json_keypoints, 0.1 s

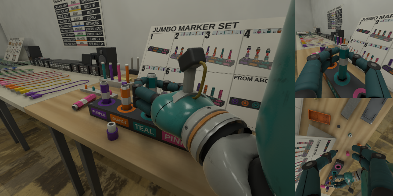R 504 -74 242, 0 0 -100, -76 -65 0, 39, tips 0 -29 145, 12 28 146, -12 28 146. L 374 211 120, 50 87 3, 87 -50 1, 19, tips 0 18 145, 12 -18 146, -12 -18 146. Base. Head 40 25. Camera 174 59 204, 70 58 -42, 64 -77 0
{"right": {"points": [503.2, -72.9, 362.2, 526.0, -54.2, 242.2, 481.2, -92.9, 242.2], "thumb": [0.0, -28.6, 145.4], "index": [11.5, 27.5, 146.3], "middle": [-11.5, 27.8, 146.3]}, "left": {"points": [314.1, 106.7, 116.7, 390.5, 201.2, 120.2, 356.8, 220.5, 119.7], "thumb": [0.0, 17.5, 145.0], "index": [11.5, -18.2, 146.0], "middle": [-11.5, -18.5, 145.9]}, "base": [0.0, 0.0, 0.000], "head": [0.697, 0.429]}

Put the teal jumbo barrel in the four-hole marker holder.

{"right": {"points": [503.3, -73.0, 362.2, 526.2, -54.1, 242.1, 481.2, -93.0, 242.2], "thumb": [0.0, -28.2, 145.3], "index": [11.5, 27.1, 146.2], "middle": [-11.5, 28.0, 146.2]}, "left": {"points": [315.5, 106.6, 112.7, 385.5, 204.8, 116.1, 364.7, 216.7, 115.8], "thumb": [0.0, 10.4, 142.5], "index": [11.5, -11.3, 143.6], "middle": [-11.5, -11.6, 143.8]}, "base": [0.0, 0.1, 0.000], "head": [0.695, 0.429]}
